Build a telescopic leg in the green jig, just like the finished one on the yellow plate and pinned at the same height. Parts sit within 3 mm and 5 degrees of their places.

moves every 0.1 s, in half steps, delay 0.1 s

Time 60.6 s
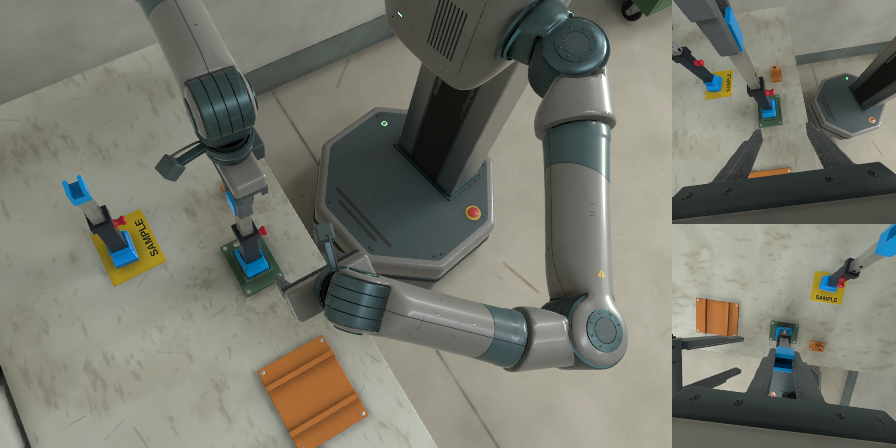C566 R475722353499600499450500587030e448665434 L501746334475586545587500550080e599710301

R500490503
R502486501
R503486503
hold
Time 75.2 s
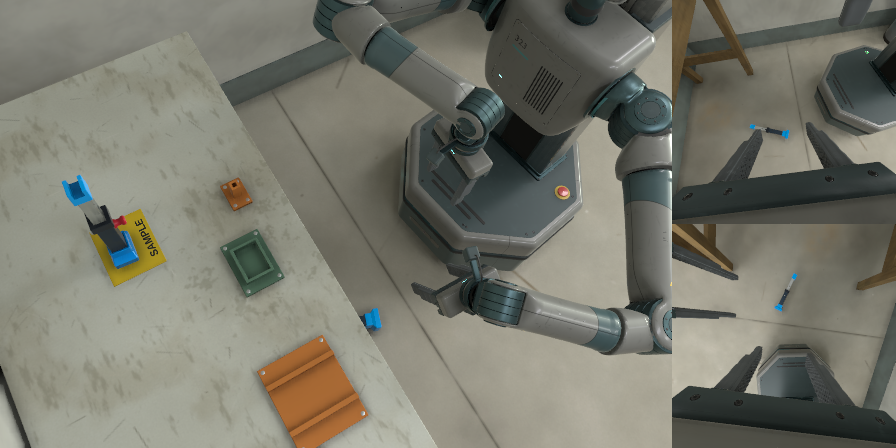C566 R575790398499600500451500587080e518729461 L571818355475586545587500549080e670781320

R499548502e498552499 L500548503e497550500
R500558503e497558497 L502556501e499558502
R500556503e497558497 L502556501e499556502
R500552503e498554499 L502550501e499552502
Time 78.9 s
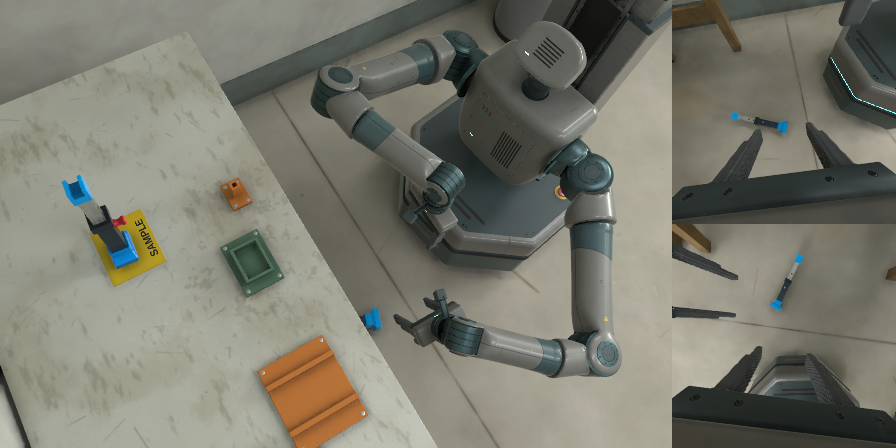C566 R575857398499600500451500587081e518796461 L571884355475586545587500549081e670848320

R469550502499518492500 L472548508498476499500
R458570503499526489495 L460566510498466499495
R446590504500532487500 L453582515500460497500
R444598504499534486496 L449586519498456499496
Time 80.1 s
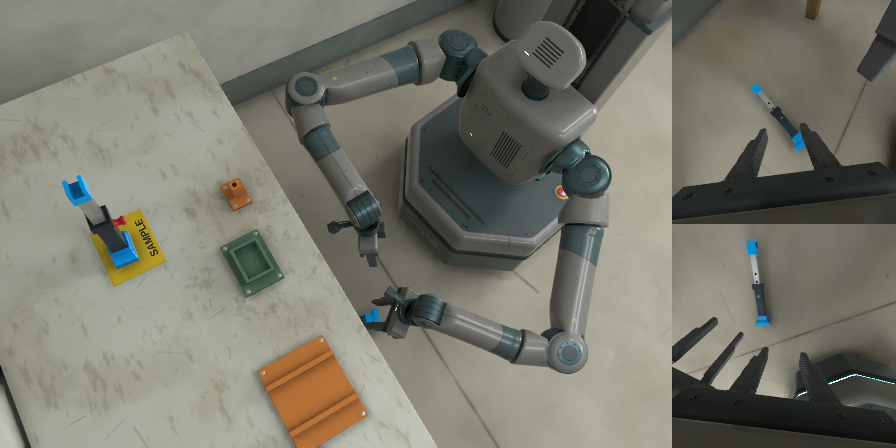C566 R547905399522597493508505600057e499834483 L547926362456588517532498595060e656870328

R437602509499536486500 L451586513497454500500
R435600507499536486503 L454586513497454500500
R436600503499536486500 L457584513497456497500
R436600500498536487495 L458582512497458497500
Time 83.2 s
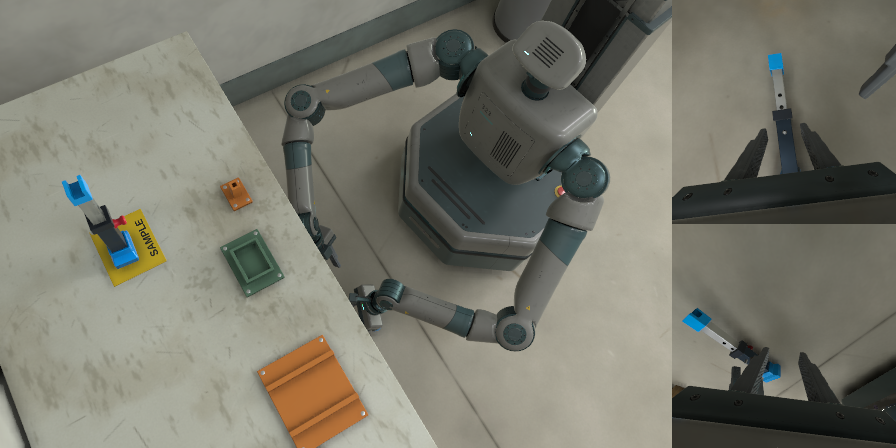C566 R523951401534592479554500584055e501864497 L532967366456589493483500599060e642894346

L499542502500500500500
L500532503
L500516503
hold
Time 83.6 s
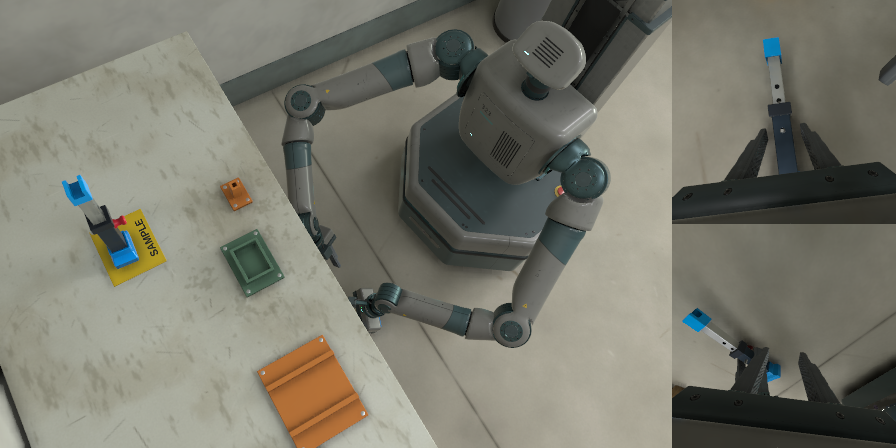C566 R523951401534592479554500584055e501864497 L532976367456590493483499599060e641898349

L500500500
L500498500500500500460
L500498500500500500460
L500498500500500500460
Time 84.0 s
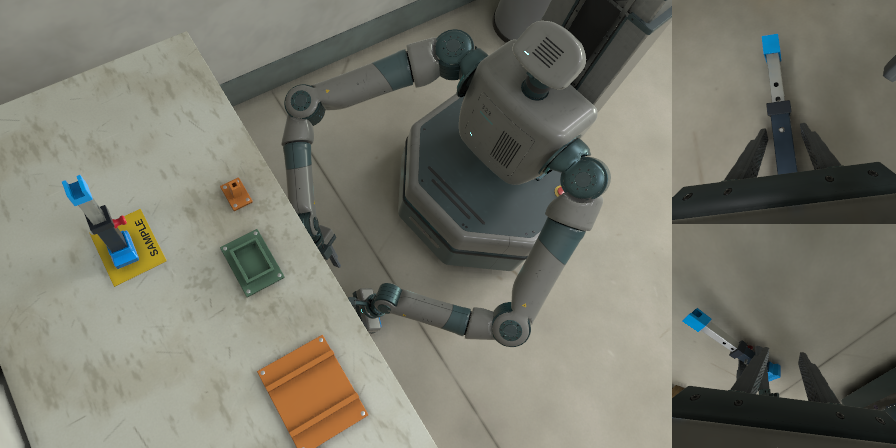C566 R523951401534592479554500584055e501864497 L532977367456590493483499599034e641898350

L500498500500500500490
L500498500502500501490
L500496500502500501490
hold
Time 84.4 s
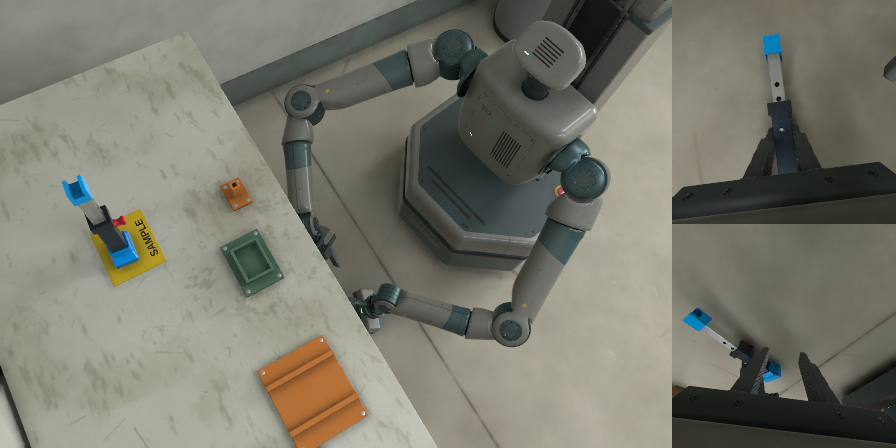C566 R523951401534592479554500584055e501864497 L532977367456590493483499599030e642898349

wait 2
R500498500
hold
L502496504499506502500
L505496512499512502500
L510496522500520500500
L516496530500528500500
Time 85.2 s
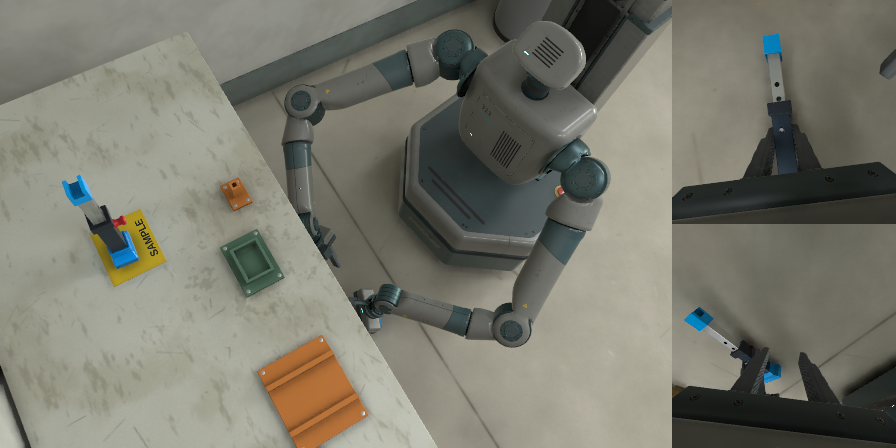C566 R523951401534592479554500584055e501864497 L532977368456590495487499599030e642898349

L518496534500532500500
L520496538500536500500e509484481
Re500496494 L520496538502536501500e506482481
L521496537500536500500
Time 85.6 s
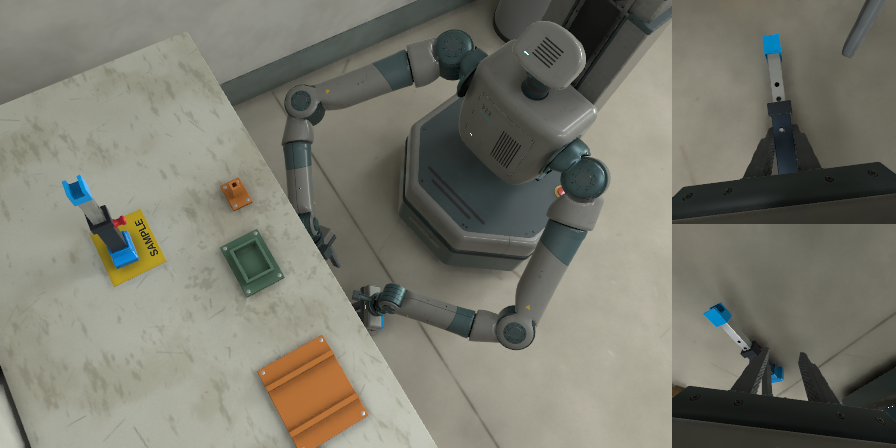C566 R523951401534592479554500584055e501864497 L536977374456589504508499600030e644895346

L523496538500536500500
L521496540500536500500
L523496538502536501500
L522496535502536501500
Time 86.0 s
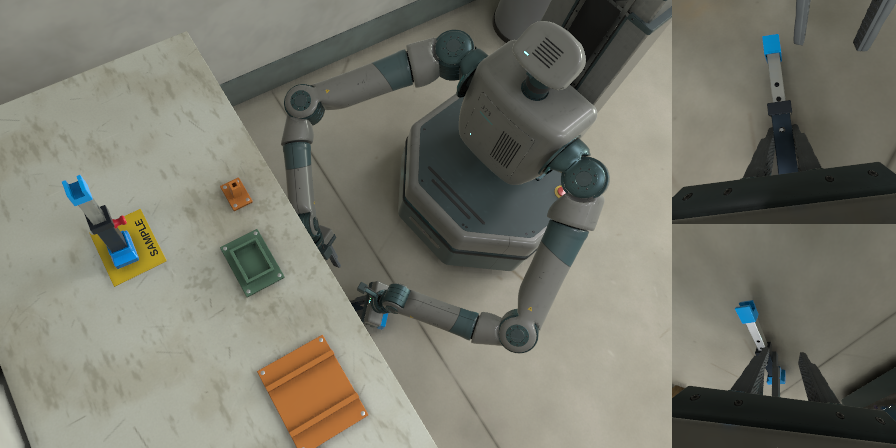C566 R523951401534592479554500584055e501863496 L539977381458589514531500595030e645893343

L521496531500534500500
L518496529500528500500
L514496523500520500500
L510496516502514501500
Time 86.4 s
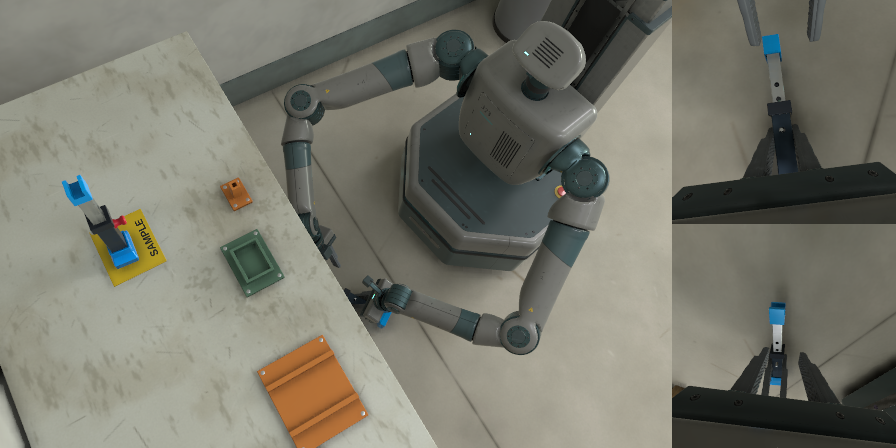C566 R523951401534592479554500584055e501863496 L543977386461589522548500588030e645891342

hold
L502496504
hold
hold
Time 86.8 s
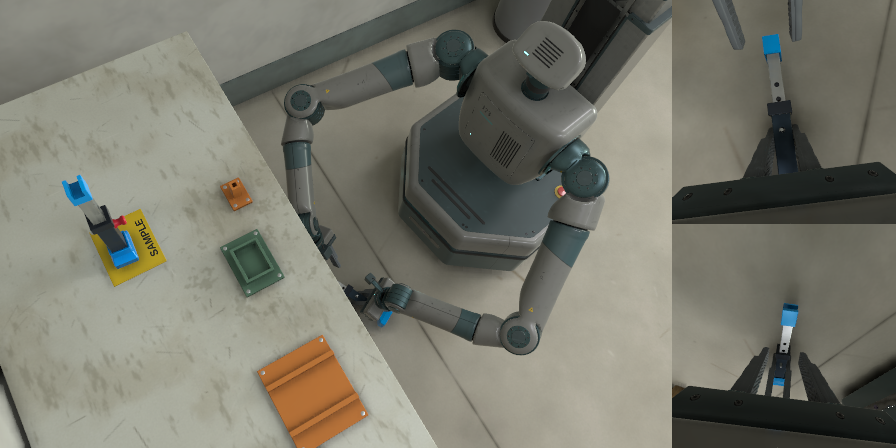C566 R523951401534592479554500584055e501863496 L544977388462589524553500585030e645890342

L500496500500500500500
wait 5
L500494500
hold
hold
R503512500
R507526498500498500500
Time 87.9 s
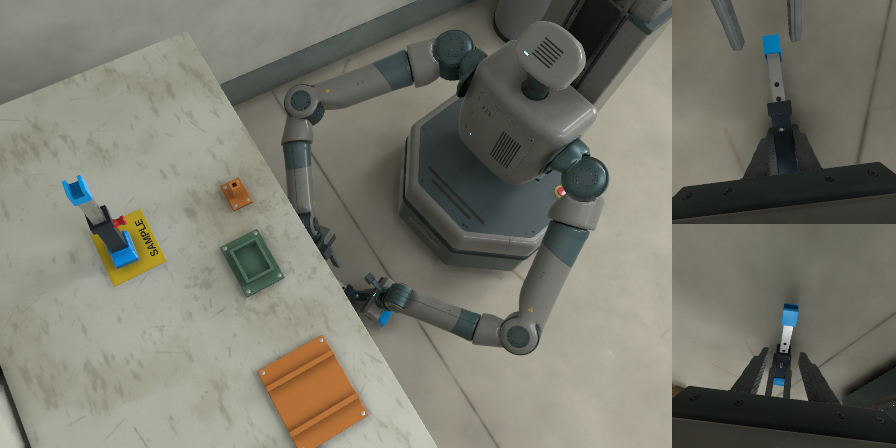C566 R523951401534592479554500584055e501863496 L544977388463590524553499585030e644890342

R511548496
R514558496
R511564499
R507558498502500501500
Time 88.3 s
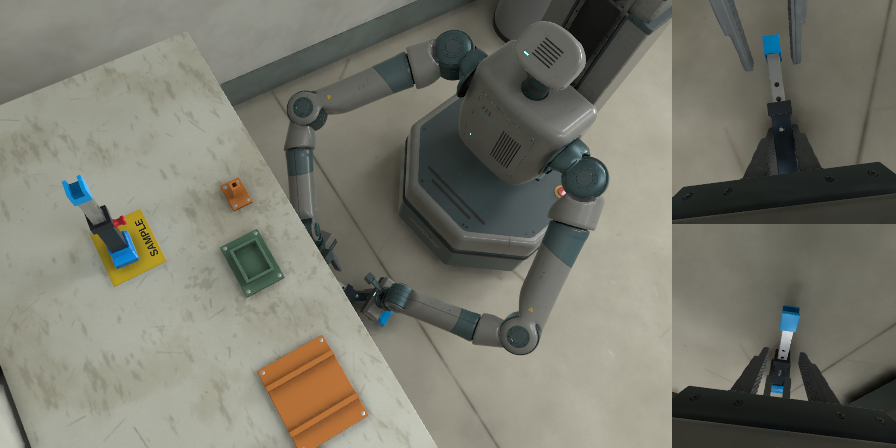C566 R525962400534592479553500585055e503869494 L544977388463590524553499585030e644890342

R503554500
R503550500
R503544500
R500532500
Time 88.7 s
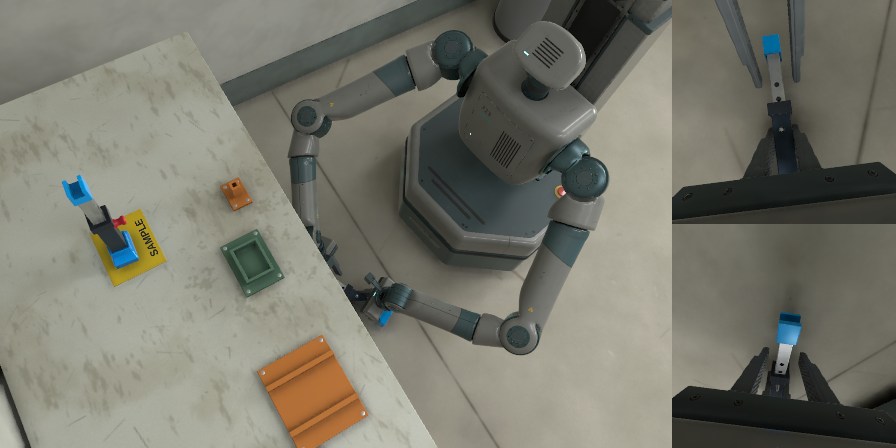C566 R526972400534592480553499585055e506875491 L544977388463590524553499585030e644890342

R498518499
R498508499
hold
hold
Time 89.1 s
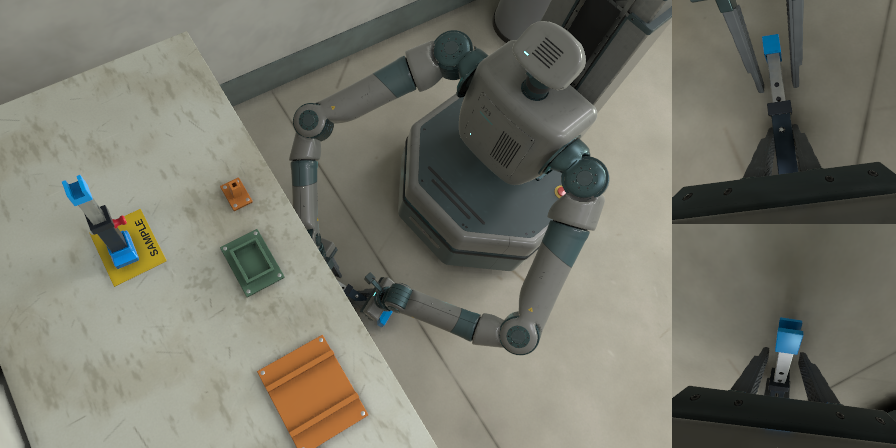C566 R525974400534592480553499585055e507876491 L544977388463590524553499585030e644890342

hold
R500498500500500500460
R500498500500500500460
R500498500500500500463
hold
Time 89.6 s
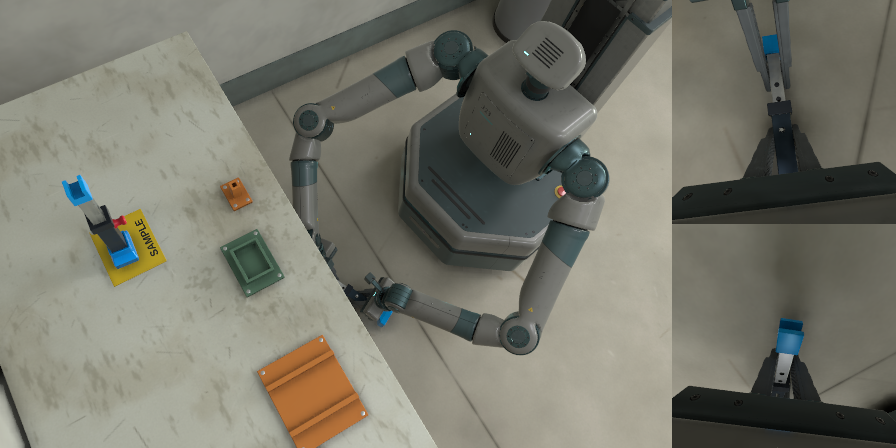C566 R525974400534592480553499585022e507877491 L544977388463590524553499585030e644890342

hold
hold
R500496500
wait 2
R499496502
R495496503
hold
R495496503
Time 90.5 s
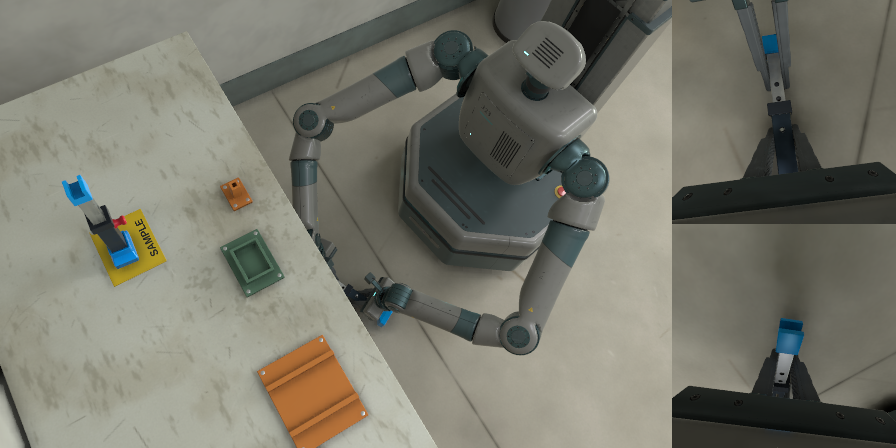C566 R525974400534592480553499585022e507876491 L544977388462589524553499585030e644890342

hold
hold
hold
hold
hold
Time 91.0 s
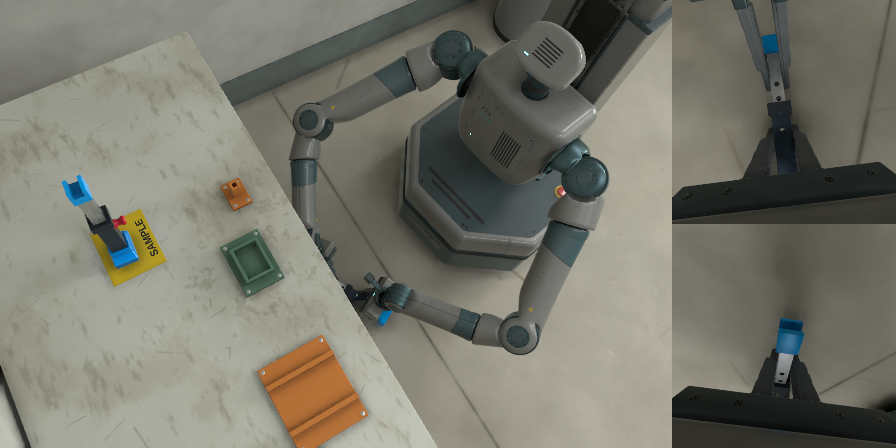C566 R525974400534592480553499585022e507876491 L544976388462589524553499585030e644890342

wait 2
R495496503 L505496497
R492496503
R490496505 L507496495
R489496506 L510498495
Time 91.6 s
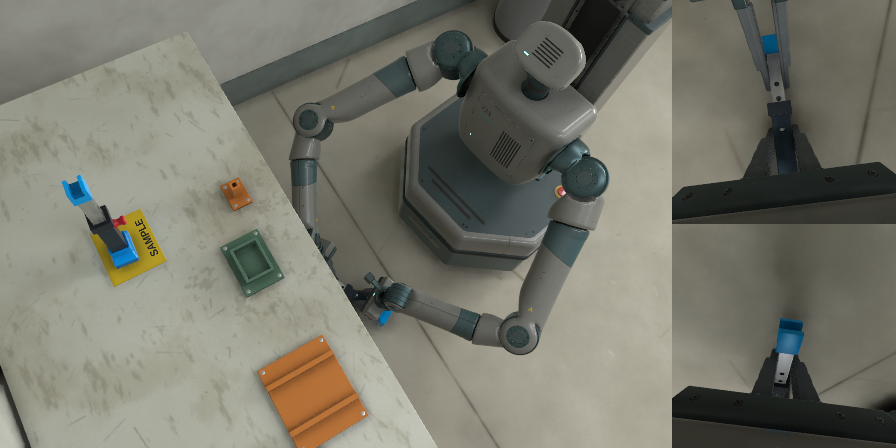C566 R525974400534592480553499585022e507876491 L544976388462589524553499585030e644890342

hold
R489494506 L510496495
R489486506 L511486494
R489472506 L509474492
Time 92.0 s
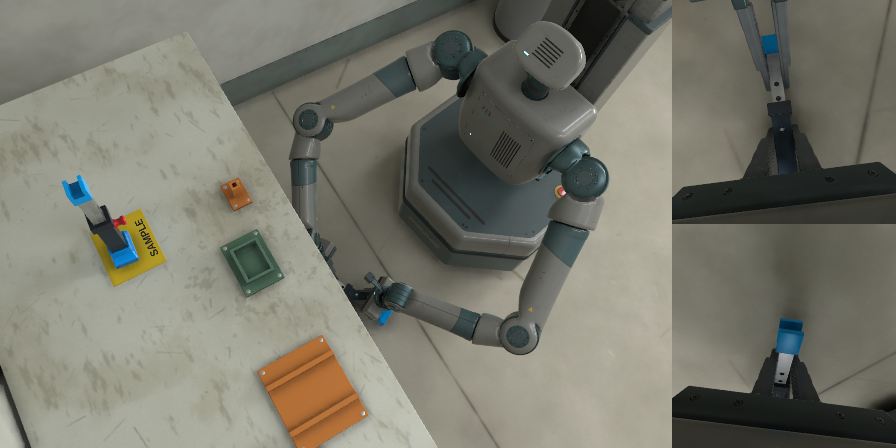C566 R525973401534592480552499585022e507876491 L544976389462589524553499585030e644890342

R488452505 L509454492
R488438505 L507440492
R488428505497500500500 L507430492499500502500
R486424504496502502500 L506428490497500503500e507462474
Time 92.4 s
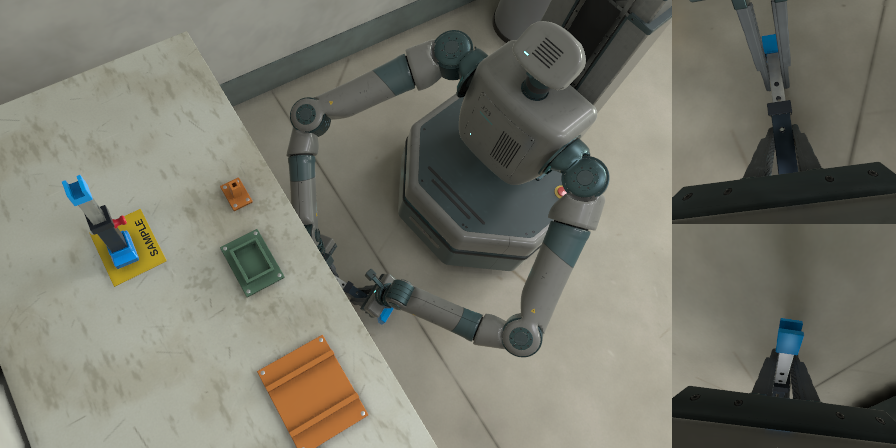C566 R525964400534592480553500585022e504871493 L543967388462589524553500585030e645886339

R483422501493502505500 L503426487493502505500e505460476
R479420497489502506500 L497424485489502506500
R470418492482502511500 L490422478482502511500
R462416489476502516500 L482420469477502514500
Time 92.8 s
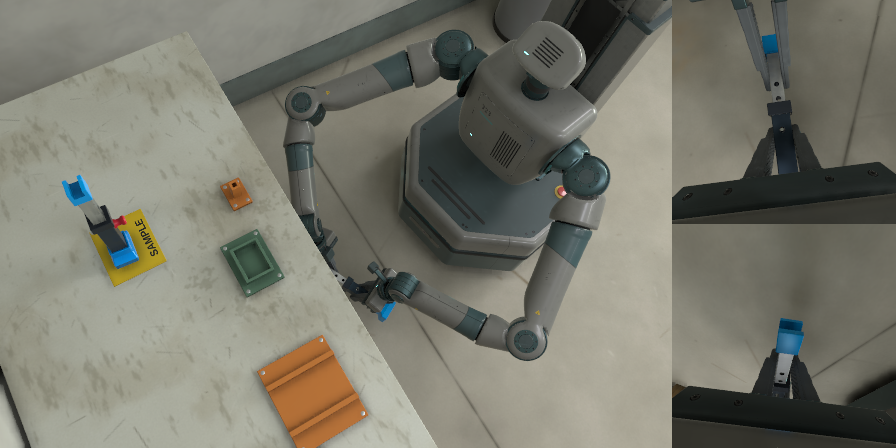C566 R523951399529592474553507585022e500864498 L541953387458589518554508584030e644880336

R456420486470502519500e478460553 L476424466473502519500
R452426485469502521500 L473430464469502521500
R452432485468502522500 L475436462466502524500
R455434485466504524500 L475436462466502524500
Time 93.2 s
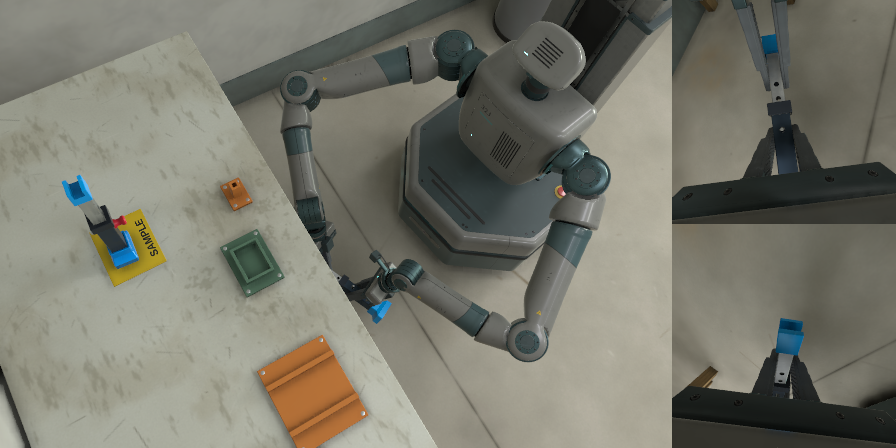C566 R517938395517588456552529580022e497857506 L535941382447585503552530580030e642876334

R455436485466504524500 L473434461466502524500
R454436486466504524500 L472434460466502524500
R454436486466502524500 L472434460466500524500
R452438488466502524500 L472436462466500524500e494488498
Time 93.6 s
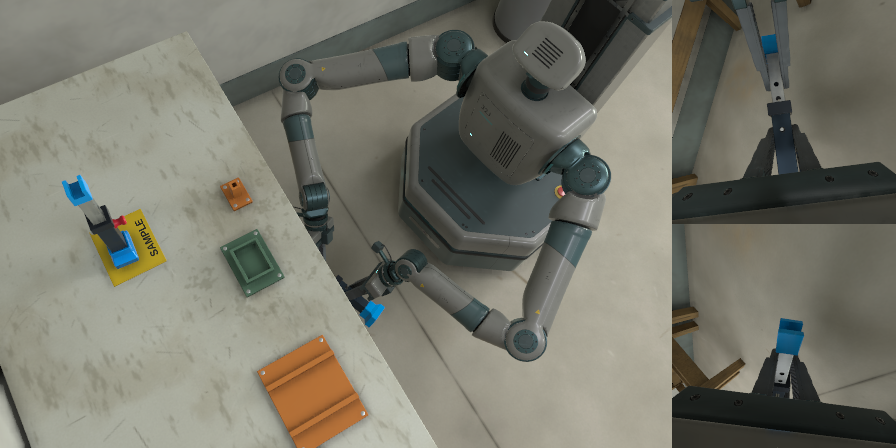C566 R511927390504579439547553571022e496857514 L528929377435575488548552570030e640874334

R454436489466502524500 L472434462466500524500
R454436489466504524500 L472432462465502522500
R454436486466504524500 L472432462466502524500
R455436485466502524500 L470432464465500525500
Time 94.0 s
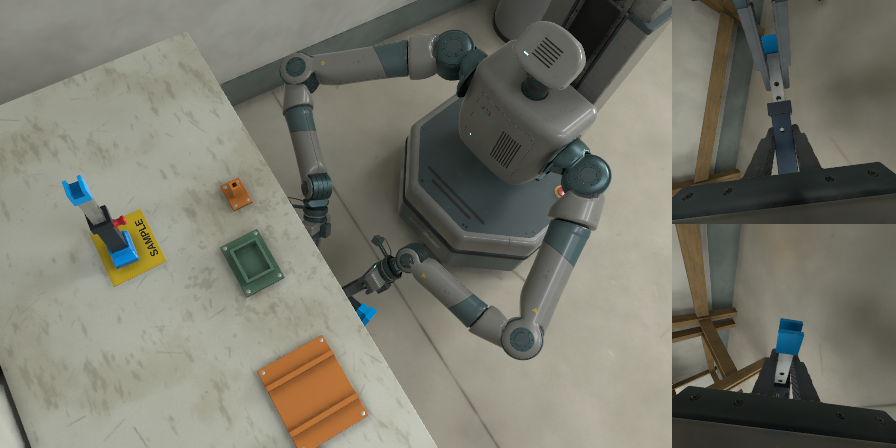C566 R505916387493564424539572557022e497861521 L522918372425561475540572557030e637872335

R455438485466502524500 L470432464465500525500
R455436485466502524500 L472430465465500525500
R455438485466504524500 L472430465465502525500e496492499
R455438485465504525500e527568524 L472432465465502525500
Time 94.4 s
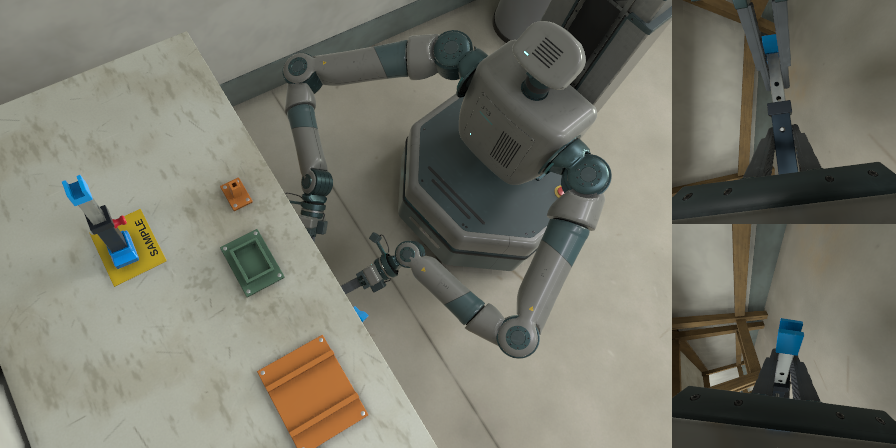C566 R498905382484545412528587540022e500868525 L515907367417543465529587539030e635872336

R455438488465504525500e534580519 L472430465466502524500
R457440489466504524500e539584513 L471430467466502524500
R458442490469504523500e546588505 L473434466469502523500
R461448493472504520500e551590499 L477440469470500522500
